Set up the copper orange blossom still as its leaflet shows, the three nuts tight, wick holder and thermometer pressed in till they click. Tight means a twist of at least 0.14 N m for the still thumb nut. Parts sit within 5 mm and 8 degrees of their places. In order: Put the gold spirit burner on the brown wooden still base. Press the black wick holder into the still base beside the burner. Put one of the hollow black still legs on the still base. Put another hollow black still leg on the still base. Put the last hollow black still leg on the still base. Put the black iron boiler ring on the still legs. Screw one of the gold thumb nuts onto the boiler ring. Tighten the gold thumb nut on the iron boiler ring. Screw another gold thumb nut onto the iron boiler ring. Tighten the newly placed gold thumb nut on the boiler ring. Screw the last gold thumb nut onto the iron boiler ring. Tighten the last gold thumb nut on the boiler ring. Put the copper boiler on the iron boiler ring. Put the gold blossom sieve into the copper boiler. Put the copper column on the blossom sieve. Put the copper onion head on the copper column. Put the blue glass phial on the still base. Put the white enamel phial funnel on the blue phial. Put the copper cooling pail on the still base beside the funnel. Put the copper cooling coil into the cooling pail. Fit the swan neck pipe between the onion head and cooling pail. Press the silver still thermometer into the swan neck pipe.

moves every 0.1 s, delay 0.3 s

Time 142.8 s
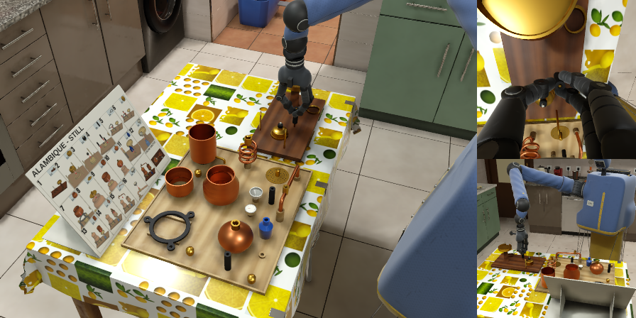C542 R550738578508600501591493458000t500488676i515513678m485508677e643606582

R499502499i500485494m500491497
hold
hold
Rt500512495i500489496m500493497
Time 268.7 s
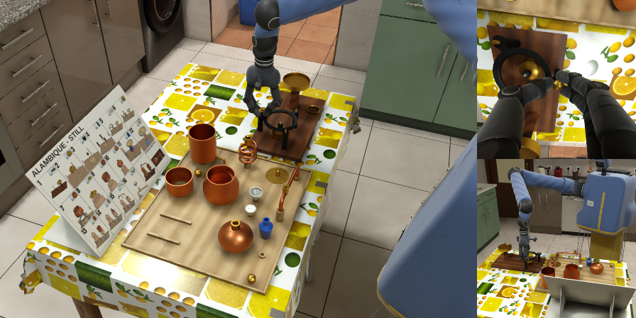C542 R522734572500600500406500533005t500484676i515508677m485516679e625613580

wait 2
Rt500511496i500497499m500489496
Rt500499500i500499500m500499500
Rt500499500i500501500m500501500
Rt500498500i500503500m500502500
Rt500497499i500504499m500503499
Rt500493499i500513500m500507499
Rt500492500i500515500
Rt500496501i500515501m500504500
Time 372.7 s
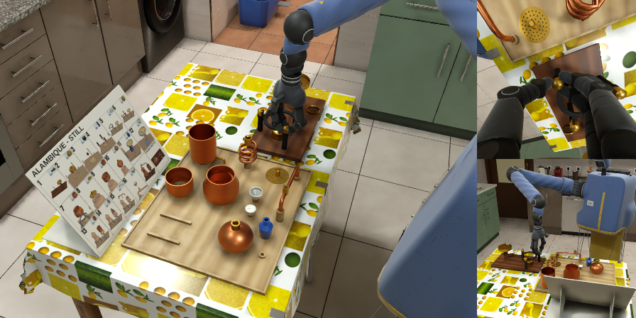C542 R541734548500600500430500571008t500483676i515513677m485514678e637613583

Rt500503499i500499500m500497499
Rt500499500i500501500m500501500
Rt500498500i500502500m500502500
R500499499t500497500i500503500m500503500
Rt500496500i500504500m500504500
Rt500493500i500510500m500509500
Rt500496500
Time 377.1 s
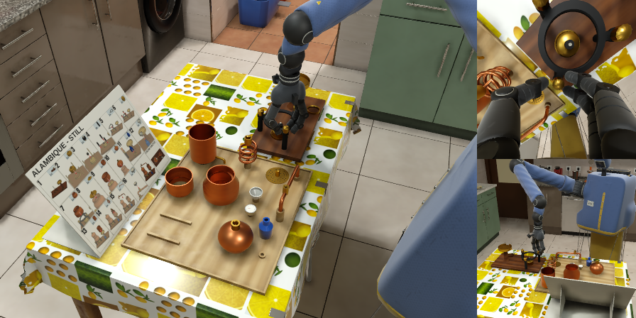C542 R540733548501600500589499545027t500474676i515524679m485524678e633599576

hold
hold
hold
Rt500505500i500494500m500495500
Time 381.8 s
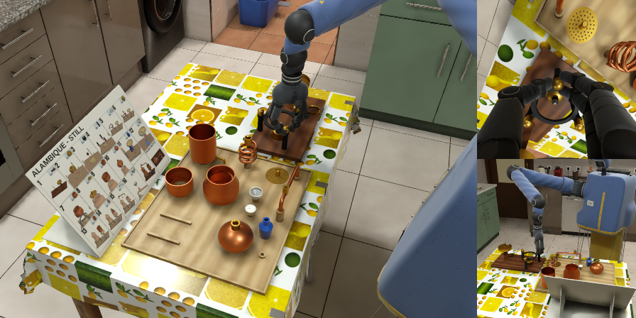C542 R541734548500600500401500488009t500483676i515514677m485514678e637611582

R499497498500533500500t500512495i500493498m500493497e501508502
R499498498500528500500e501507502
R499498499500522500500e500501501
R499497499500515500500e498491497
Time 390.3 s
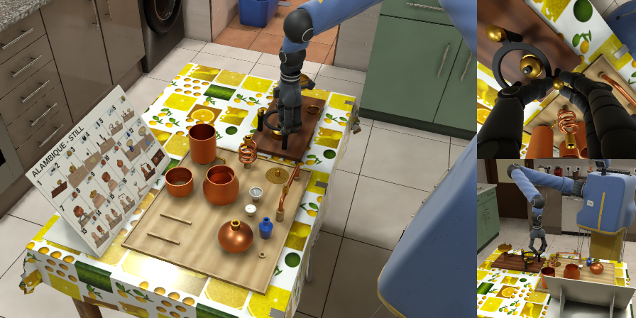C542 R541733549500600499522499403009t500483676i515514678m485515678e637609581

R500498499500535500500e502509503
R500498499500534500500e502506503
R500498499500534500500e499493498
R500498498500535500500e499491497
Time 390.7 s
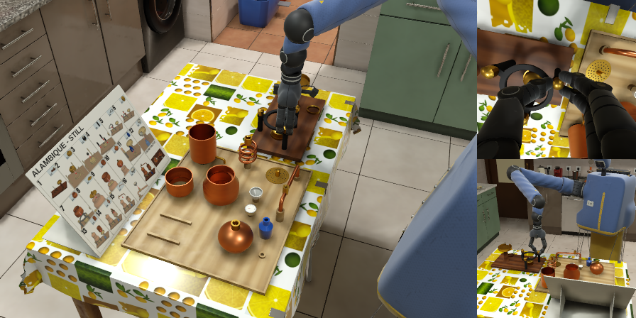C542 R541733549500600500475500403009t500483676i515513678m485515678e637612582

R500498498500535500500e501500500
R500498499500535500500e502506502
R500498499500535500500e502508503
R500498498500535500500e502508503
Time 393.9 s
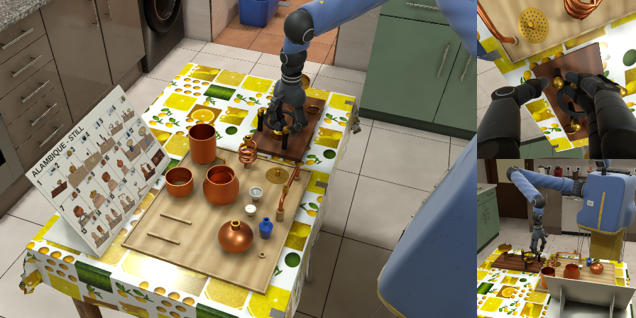C542 R541733548500600500429500570027t500474677i515525678m485524678e637613583

R500499499501460500500e500494498
R500499499501457500500e500495498
R500498500500457500500e500493498
R500498500500457500500e500493498
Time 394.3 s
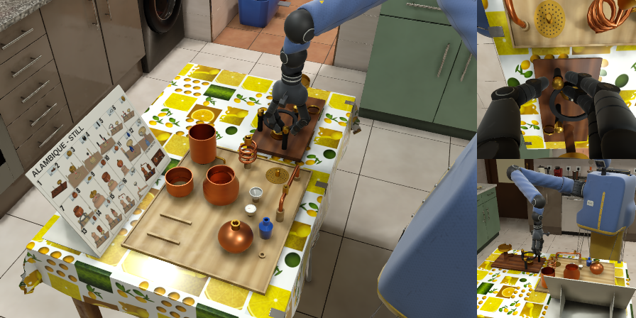C542 R541733548500600500407500537027t500474677i515525678m485524678e637611582

R499498500500457500500e499494497
R499499500500457500500e498494497
R499498500500457500500e498493497
R500498499500457500500e498493497
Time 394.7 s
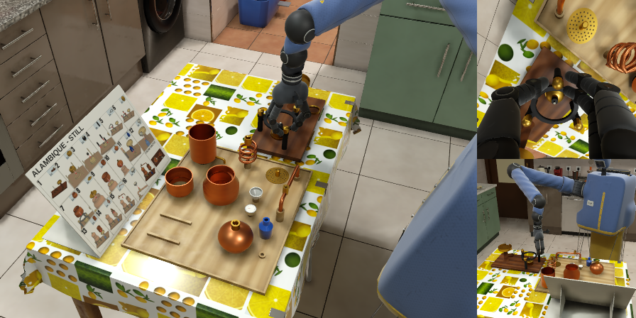C542 R541733548500600500404500472027t500474677i515525678m485524678e637607581

R500499499500457500500e498493497
R499498499500457500500e497493497
R499499499500457500500e497493497
R499499499501456500500e497493496
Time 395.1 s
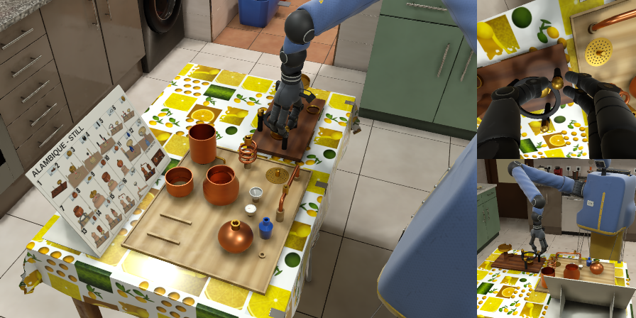C542 R541733549500600500442500419027t500474677i515525678m485524678e636603579

R499499499501457500500e497492496
R499498498500457500500e497492496
R499498498500457500500e497492496
R499499498500457500500e497492495
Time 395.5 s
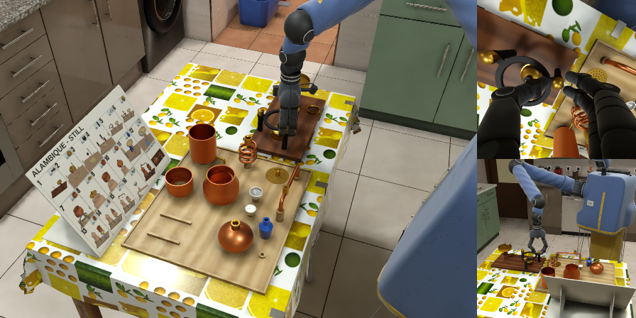C542 R541734549500600500505500400027t500474677i515525678m485524678e634599577

R499498498500457500500e496491495
R499498498500456500500e498497498
R499498498500456500500e502508505
R500499498500457500500e502507504
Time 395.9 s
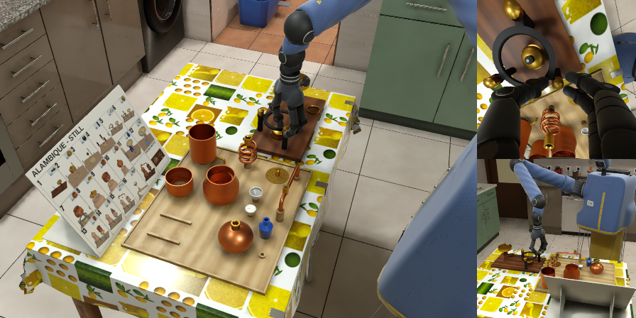C542 R540734549500600500566500424027t500474677i515525678m485524678e632594574

R500499498500457501500e502505503
R500498497500457500500e503509505
R500498498500458500500e501507504
R500499498500462500500e503512506
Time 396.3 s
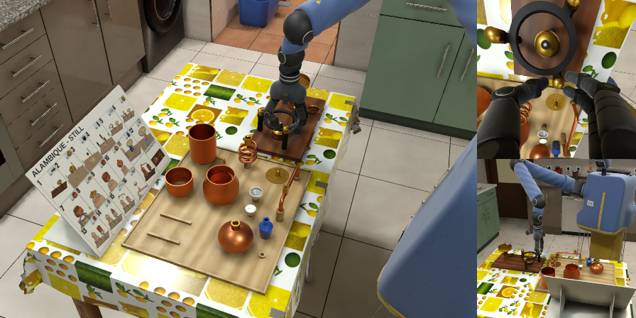C542 R540733549500600500598500482027t500474677i515525678m485524678e632594574

R500499498500469500500e503512506
R501499498500477500500
R500498498501484500500
R500498498501491500500
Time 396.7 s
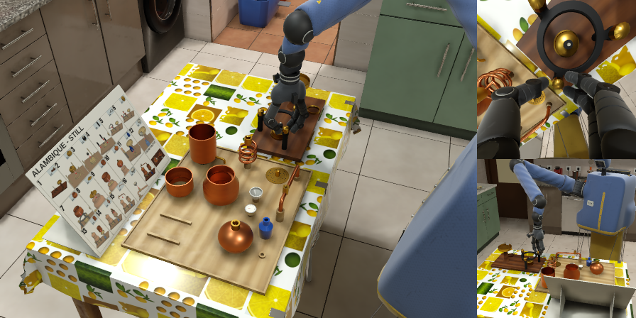C542 R540733548500600500590500544027t500474677i515525678m485524678e633597576

R500499499500497500500
hold
hold
Rt500504500i500496500m500497500
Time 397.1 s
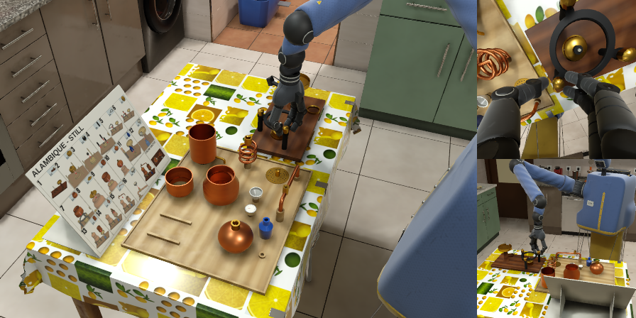C542 R540733548500600500576500565027t500474677i515525678m485524678e633597576

Rt500505500i500495500m500496500
Rt500505500i500495500m500496500
Rt500505500i500495500m500496500
Rt500505500i500495500m500496500
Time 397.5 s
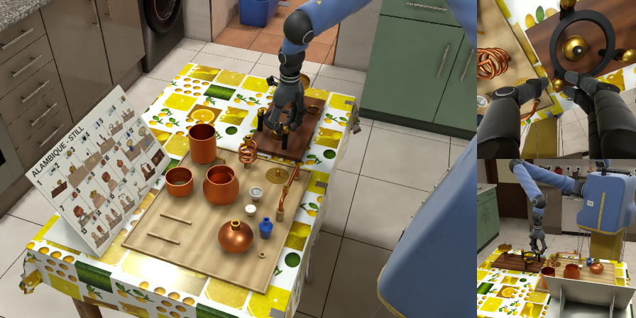C542 R540733548500600500575500566026t500475677i515524678m485523678e633598576

Rt500505500i500495500m500496500
Rt500500499i500495500m500495500
Rt500503498i500498499m500498499
Rt500512496i500492497m500492497
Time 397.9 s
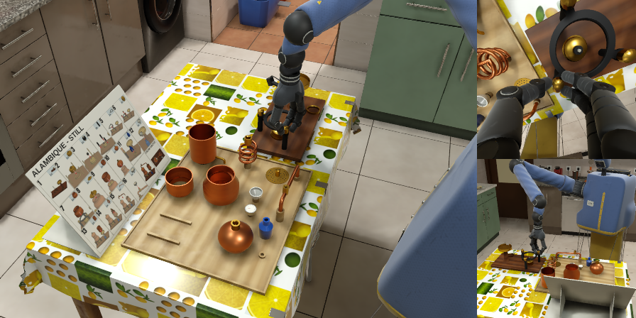C542 R540733548500600500575500566015t500481677i515518678m485519678e633598576

Rt500520492i500487494m500487494
Rt500522490i500485493m500485493
R501498499500504500500i500485493m500484493
R501498499500508500500i500485494
R501498499500513500500m500485494
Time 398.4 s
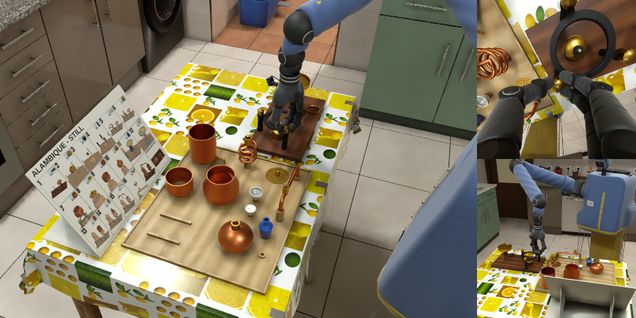C542 R540733548500600500575500566008t500484676i515514678m485516677e633598576

R500498499500518500500
R500498499500524500500
R501498499500528500500e502506503
R501498500500529500500
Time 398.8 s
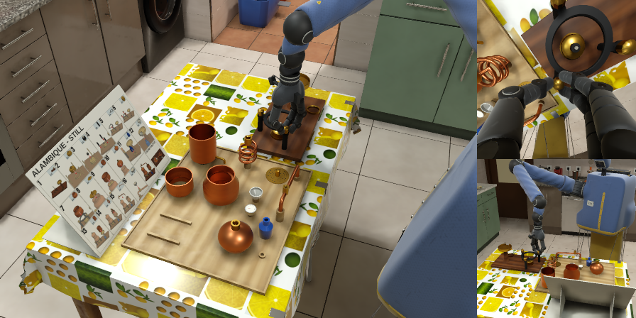C542 R540734548500600500582500557008t500484676i515514677m485515677e633599577

R501498499501530500500
R501498499501529500500
R500498499500529500500
R501498499500529500500e502507503
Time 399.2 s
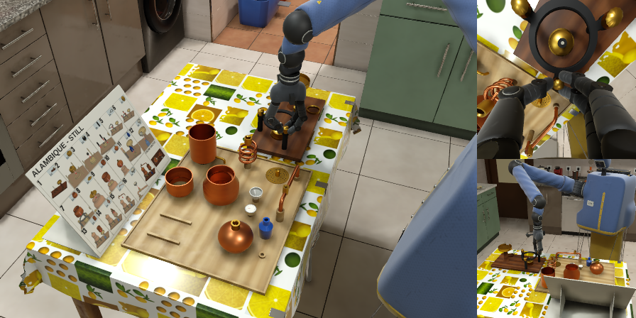C542 R540734548500600500599500514007t500484676i515513677m485515677e634601578

R501498499500530500500e502506503
R501498499500530500500e502507503
R501498499500530500500
R501497499500529500500
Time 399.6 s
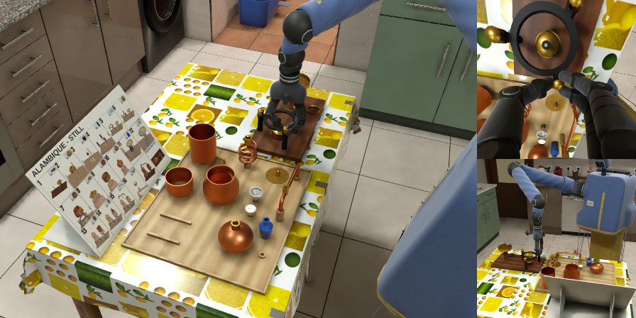C542 R540734549500600500595500470007t500484676i515513677m485515677e635604579

R501497499500529500500
R501498498500530500500
R501498498500529500500e501505502
R501498498500529500500
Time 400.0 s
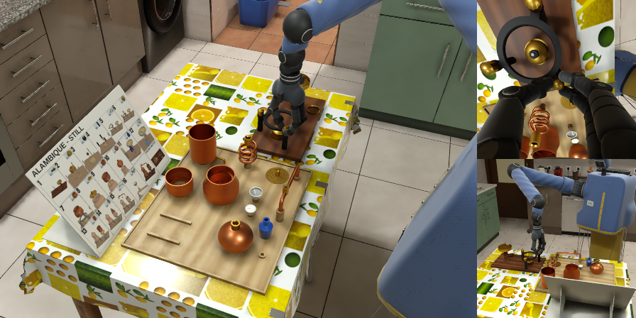C542 R540734549500600499572500431007t500484676i515513677m485515677e636607581

R501498498501529500500
R501498498501529500500
R500498498500529500500
R500498498500529500500e501506502
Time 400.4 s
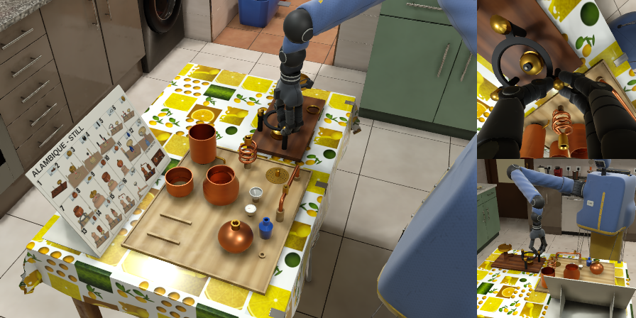C542 R540734549500600499535500406007t500484676i515513677m485515677e637610582

R500498498500530500500e501504501
R500497497500529500500i500489495m500490496e501503501
R500497497500529500500e499492497
R499497497500529500500e498490497
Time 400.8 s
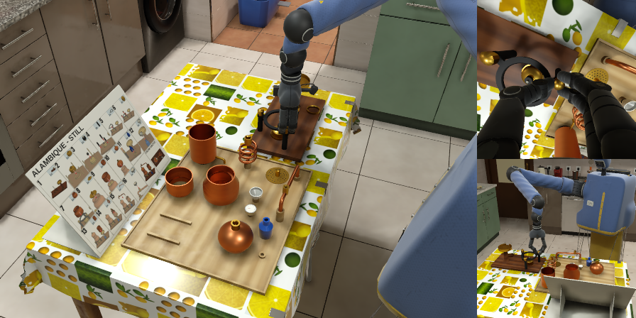C542 R541734549500600500490500401002t500487675i515510676m485512676e638613583

R499497497500529500500e500499500
R499497497500529500500e502505502
R499497497500529500500e502507502
R499497497500530500500e502507503
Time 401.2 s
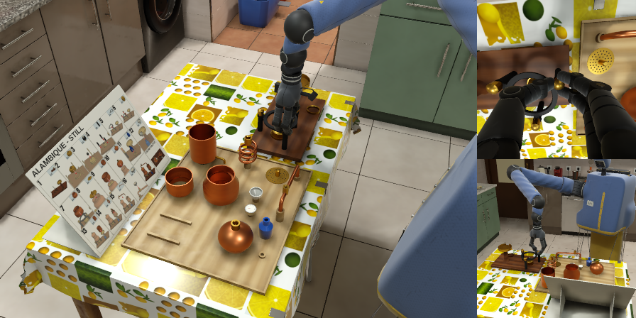C542 R541734549500600500452500412002t500487675i515510676m485512676e637610582

R499497497500529500500e502507503
R498497497500525500500e501506502
R498497498500521501500e500497499
R498497498501516501500e498487496
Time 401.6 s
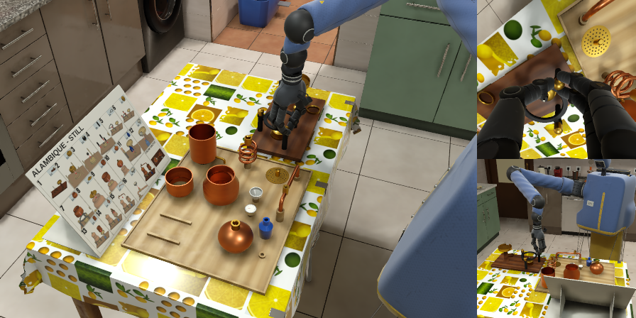C542 R542734549500600500415500447002t500487675i515510676m485512676e638612583

R498497498501512500500e497490496
R498497498500506500500
Ri500491496m500489496
Ri500490495
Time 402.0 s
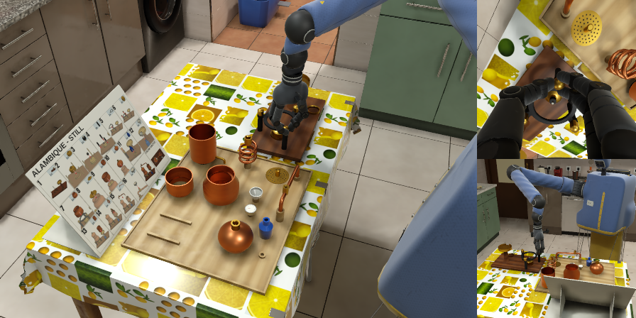C542 R542734548500600500404500473002t500487675i515509676m485512676e637610582

hold
R498497498500501500500
R498497498500506500500
R498497498500512501500
R498497498500515501500
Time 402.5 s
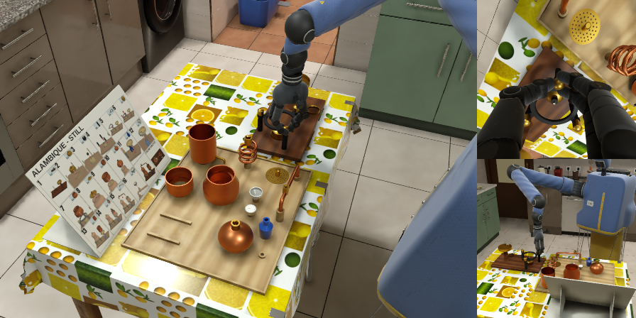C542 R542734548500600500403500477002t500487675i515509676m485512676e637609581

R498497498500515500500
R498497498500515500500e500502501
R498497498500515500500e501501501
R498497499500509500500
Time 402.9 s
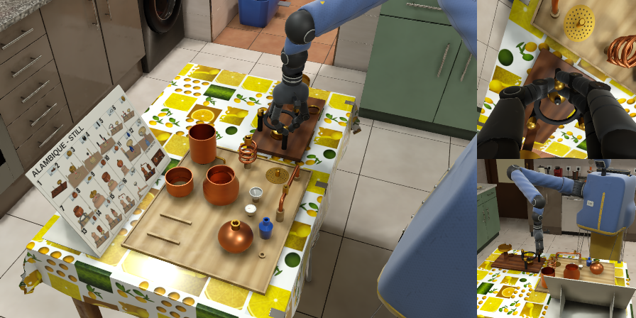C542 R542734548500600500400500492001t500487675i515508675m485513677e637611582

R498497499500503501500
Rt500517492i500494498m500488495
hold
R498496499500500500500
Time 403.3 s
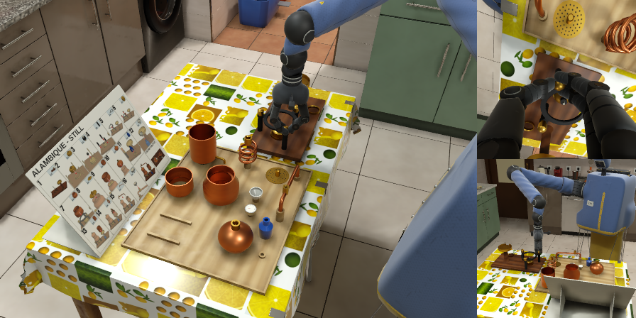C542 R542734548501600500401501511000t500489674i515505674m485512676e637611582

hold
hold
R498496499500506500500
R498496499500513500500
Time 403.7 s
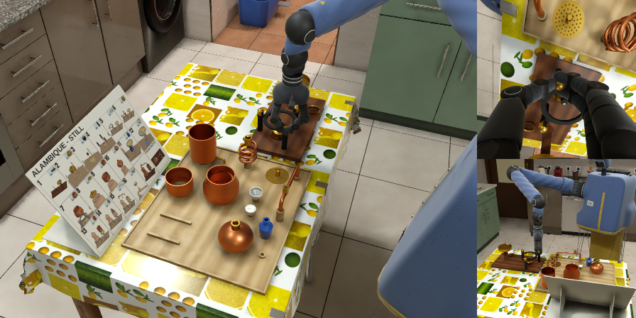C542 R542734548500600500401500512000t500489675i515504674m485512676e637611582

R498496499501515500500
R498497499501515500500
R498497500500515501500
R498496500500514501500e503502501
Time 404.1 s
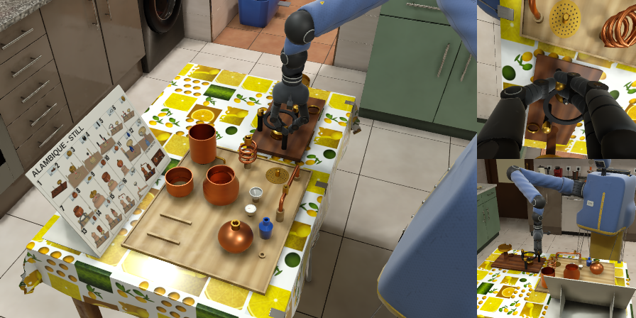C542 R542734548500600500402500521000t500489675i515504674m485512677e637612582

R499496500500509500500
hold
hold
hold
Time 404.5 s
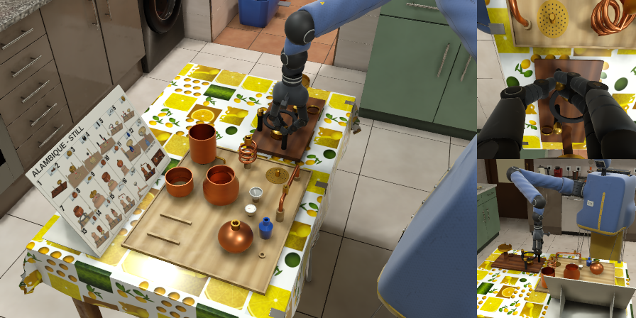C542 R541734547500600500409500542000t500489675i515504674m485513677e637613583

hold
R499496501500507500500
R499496501500514500500
R499497501501516501500m500486494
R499497501501516501500
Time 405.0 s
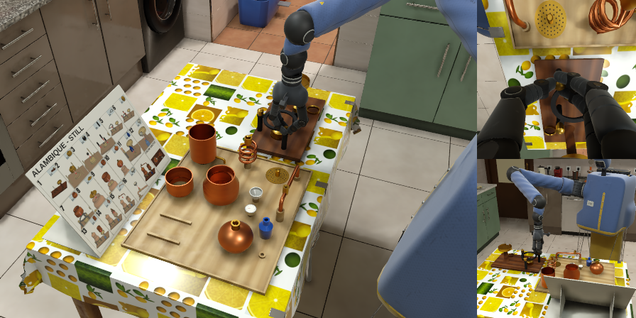C542 R542734547500600500411500546000t500489675i515504675m485513677e637613583

R499496501500516500500e500501501
R499497501500514500500t500517492m500483493
R499497501500509500500i500496498m500484494
hold
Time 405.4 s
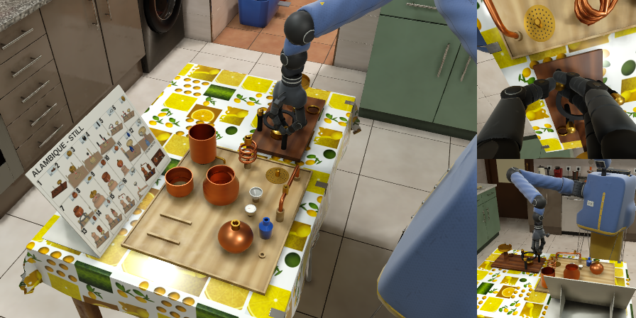C542 R541734547500600500422500563000t500489675i515503674m485514677e637615583

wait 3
Rt500515493i500499499m500487495
Rt500503497i500509502m500496497
Rt500490501i500517504m500507500
Rt500485502i500522505m500510501
Rt500485502i500527506m500510501
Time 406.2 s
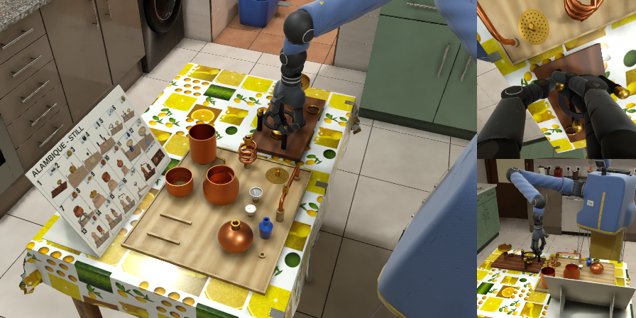C542 R541734547500600500431500572000t500489675i515501673m485514677e637615583

Rt500493501i500528507m500507501
Ri500528507m500502500
Ri500511502
Ri500497500m500499500
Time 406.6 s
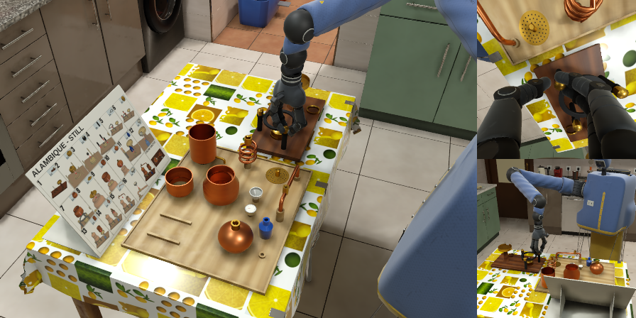C542 R541733547500600500431500572017t500476677i515508673m485523678e637615583

Ri500492499m500499500
hold
hold
hold
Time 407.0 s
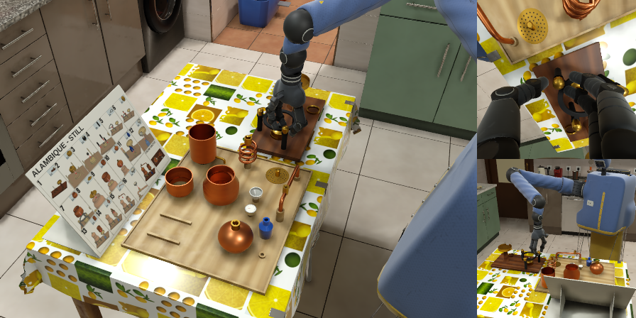C542 R541734548500600500431500573032t500474677i515531679m485525678e637615583

R501499499501495500500
R501499499501490500500
R500498499500484500500
R500498500500478500500e501497499
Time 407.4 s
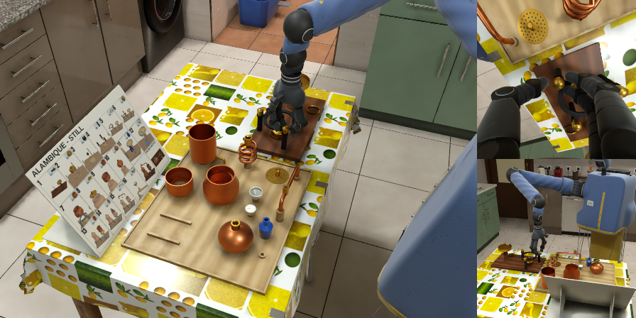C542 R541733548500600500431500573028t500474677i515525678m485525678e637615583

R500499500500472500500e501495498
R500498499500468500500e501496499
R500498499500466500500e501496499
R501499500500466500500e500495499
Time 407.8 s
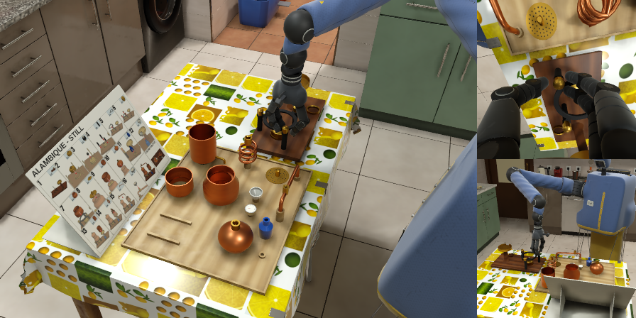C542 R541734548500600500416500554028t500474677i515525678m485525678e637614583

R500499500500465500500e500496499
R499498499500466500500e499496498
R500499499500470500500e499497498
R500498500500476500500
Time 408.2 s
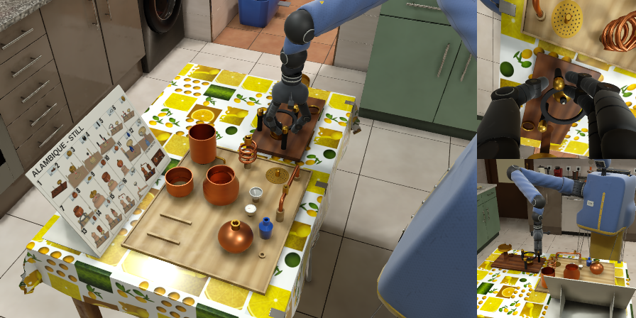C542 R541734548500600500400500505028t500474677i515525678m485524678e637611582

R499498500500482500500
R499499499501487500500
R500499499501494500500
hold
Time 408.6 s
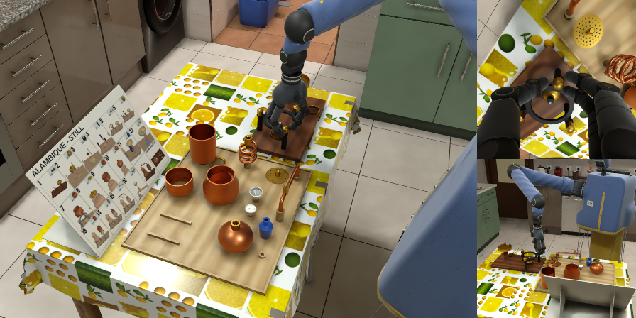C542 R541733549500600500408500460028t500474677i515525678m485524678e637608581

R500498499500500500500
hold
Rt500505500i500495500m500496500
Ri500494500m500495500
